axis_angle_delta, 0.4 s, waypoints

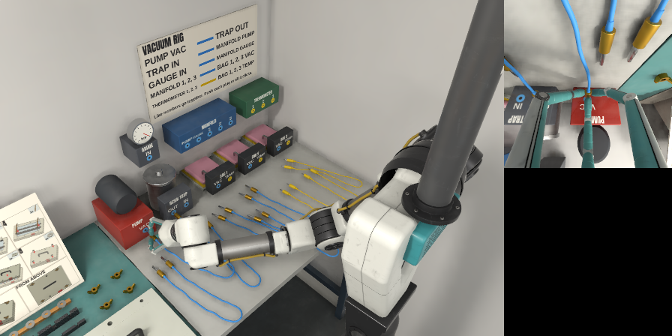R 703 79 43, 74 -1 -67, 35 86 37, 11, tips 0 -13 199, 11 7 200, -8 5 198. Base. Camera -149 555 1101, 51 -57 -64, -74 -67 0

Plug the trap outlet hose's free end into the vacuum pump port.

position: 0.7 -0.1 0.0; rotation: 0.18 0.98 0.02 0.6; gripper: 0.0; thumb: 0.0 0.5 -0.2; index: -0.5 -0.7 -0.2; middle: 0.0 0.0 0.0
